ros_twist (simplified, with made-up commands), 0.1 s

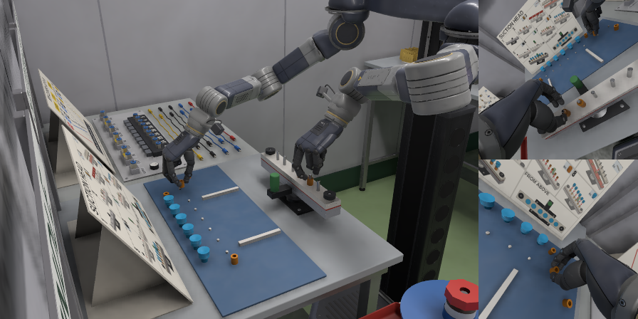R 645 -189 37, 0 -1 -100, 100 0 0, 8, tips 15 33 124, 24 56 125, 6 57 125, -9 41 57, -21 40 52. L 385 61 111, 0 -1 -100, -100 1 0, 21, tips 16 -29 124, 24 -63 126, 7 -66 126, -10 -42 58, -22 -41 52. Base. Camera 946 848 625, -38 -81 -45, -90 44 -3

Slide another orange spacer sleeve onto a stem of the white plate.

right_twist: {linear: {x: -0.159, y: 0.097, z: 0.112}, angular: {x: 0.00, y: 0.00, z: 0.00}}
right_gripper: {position: 0.000}
right_thumb: {thumb_x: 0.000, thumb_y: 0.000, thumb_z: 0.000}
right_index: {index_x: 0.000, index_y: 0.000, index_z: 0.000}
right_middle: {middle_x: 0.000, middle_y: 0.000, middle_z: 0.000}
right_ring: {ring_x: -0.009, ring_y: 0.006, ring_z: -0.004}
right_little: {little_x: -0.004, little_y: 0.012, little_z: -0.013}
left_twist: {linear: {x: 0.145, y: 0.140, z: 0.057}, angular: {x: 0.00, y: 0.00, z: 0.00}}
left_gripper: {position: 0.027}
left_thumb: {thumb_x: -0.011, thumb_y: 0.007, thumb_z: 0.001}
left_index: {index_x: 0.000, index_y: 0.000, index_z: 0.000}
left_middle: {middle_x: 0.000, middle_y: 0.000, middle_z: 0.000}
left_ring: {ring_x: 0.001, ring_y: 0.002, ring_z: 0.031}
left_little: {little_x: 0.004, little_y: 0.001, little_z: 0.017}
cmd_vel: {linear: {x: 0.000, y: 0.000}, angular: {z: 0.00}}
